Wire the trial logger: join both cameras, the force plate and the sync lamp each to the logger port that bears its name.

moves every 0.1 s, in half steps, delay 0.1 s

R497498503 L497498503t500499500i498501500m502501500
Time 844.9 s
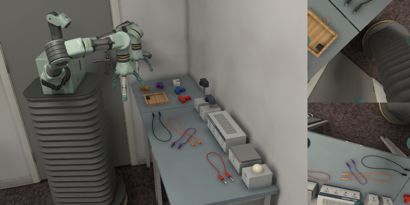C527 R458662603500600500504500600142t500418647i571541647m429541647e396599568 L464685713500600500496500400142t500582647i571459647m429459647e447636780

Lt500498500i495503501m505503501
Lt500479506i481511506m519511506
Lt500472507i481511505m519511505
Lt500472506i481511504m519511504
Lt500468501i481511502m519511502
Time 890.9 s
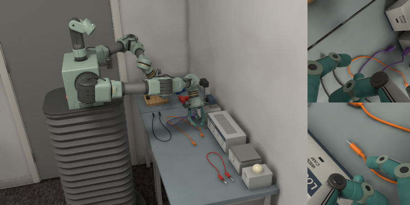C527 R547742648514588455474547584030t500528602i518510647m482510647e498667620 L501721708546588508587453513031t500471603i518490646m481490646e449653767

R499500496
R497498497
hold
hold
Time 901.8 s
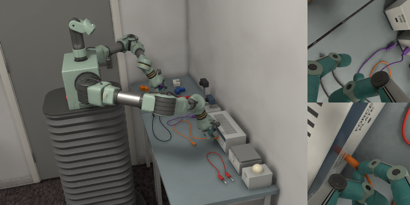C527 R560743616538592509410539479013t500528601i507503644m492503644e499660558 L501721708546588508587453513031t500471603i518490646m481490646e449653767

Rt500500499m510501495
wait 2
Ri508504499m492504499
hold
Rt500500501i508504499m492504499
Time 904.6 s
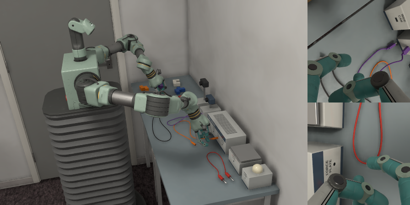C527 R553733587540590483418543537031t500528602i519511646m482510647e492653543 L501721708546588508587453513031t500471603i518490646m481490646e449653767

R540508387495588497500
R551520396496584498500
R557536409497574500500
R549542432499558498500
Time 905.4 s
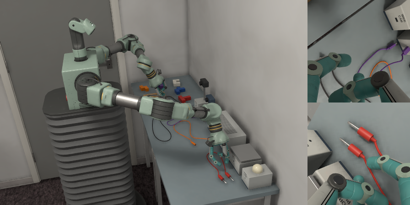C527 R566742559518589457465546581031t500528602i519511646m482510647e497663554 L501721708546588508587453513031t500471603i518490646m481490646e449653767

hold
hold
hold
Ri493496500m507496500
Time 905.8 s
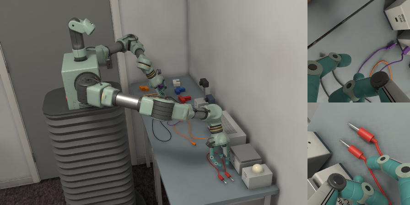C527 R566743559518588457465547581031t500528602i519511646m482510647e497663554 L501721708546588508587453513031t500471603i518490646m481490646e449653767

hold
hold
hold
Ri499499500
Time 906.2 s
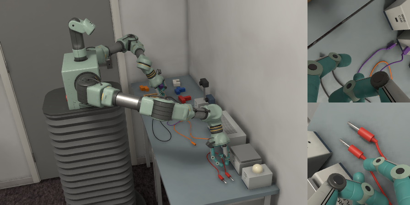C527 R566743559518588457465547581022t500528602i513508646m488507647e497663554 L501721708546588508587453513031t500471603i518490646m481490646e449653767

hold
hold
hold
hold
hold
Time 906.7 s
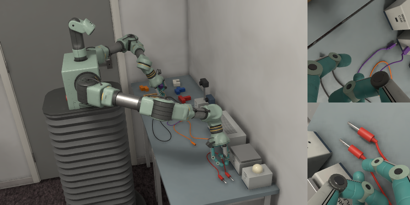C527 R566743559518588457465547581021t500528602i512507646m489506647e497663554 L501721708546588508587453513031t500471603i518490646m481490646e449653767

R498508494
R498522486
R500536479
R502542480t500500498
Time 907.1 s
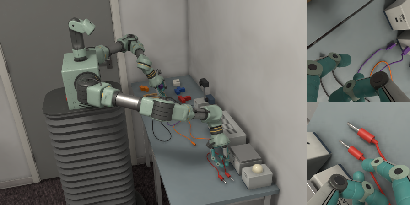C527 R566745557518588457465547581021t500528602i512507646m489506647e497665554 L501721708546588508587453513031t500471603i518490646m481490646e449653767

R501538486
R499526493
R497514500500498497500
Rt500500501
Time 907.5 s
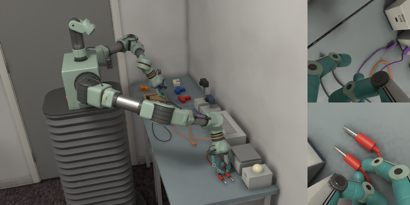C527 R567752555518588457465547581020t500528600i512506646m489506646e497669555 L501721708546588508587453513031t500471603i518490646m481490646e449653767

Ri500501501m498502501
R497500500500500500500t500500502i500503501m498503501
Ri500504502m497505501
R497500500i501505502m497506501
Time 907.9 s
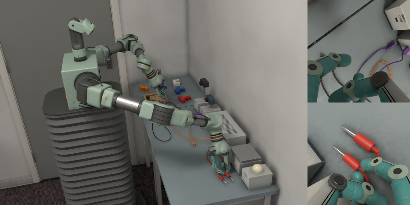C527 R567752555519588457465547581020t500528602i511506646m489505646e496670555 L501721708546588508587453513031t500471603i518490646m481490646e449653767

Ri501506503m496507502
Rt500500498i502507502
hold
Ri486492491m513491493
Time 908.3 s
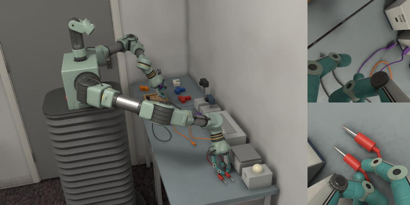C527 R567751555519588457465547581021t500528602i511507647m488508646e496669555 L501721708546588508587453513031t500471603i518490646m481490646e449653767

Ri484490490m513490493
Ri487491491m511492494
Rt500500501i489498494m510498496
Ri490502496m510501497
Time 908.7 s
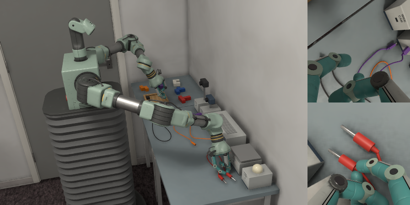C527 R567752555519588457465547581014t500528600i507499643m490502645e496670555 L501721708546588508587453513031t500471603i518490646m481490646e449653767

Rt500500502m510500496
hold
Ri491501496m511498495
Rt500500498
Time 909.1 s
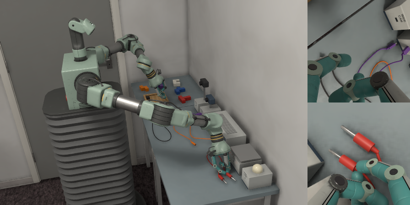C527 R567752555519588457465547581014t500528602i507501644m490503645e496670555 L501721708546588508587453513031t500471603i518490646m481490646e449653767

hold
hold
hold
hold
R496484501
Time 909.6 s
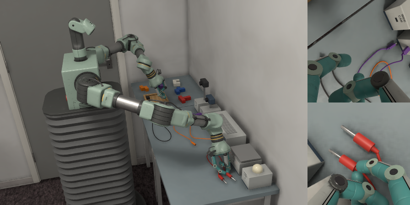C527 R567752555519588457465547581014t500528600i507501644m490503645e496670555 L501721708546588508587453513031t500471603i518490646m481490646e449653767

R493466504500496500500
R482440513500486500500e495450473
R468422524500474500500e487436454
R453416543500460500500
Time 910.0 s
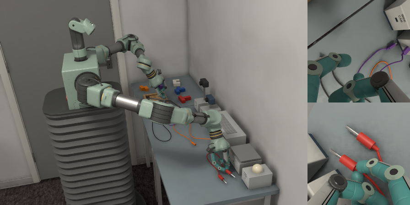C527 R565744557522588459459547578014t500528600i507501644m490504645e495663550 L501721708546588508587453513031t500471603i518490646m481490646e449653767

R443422556500448500500
R445440568500438500500
R453460574498432501500
R462480579497430500500
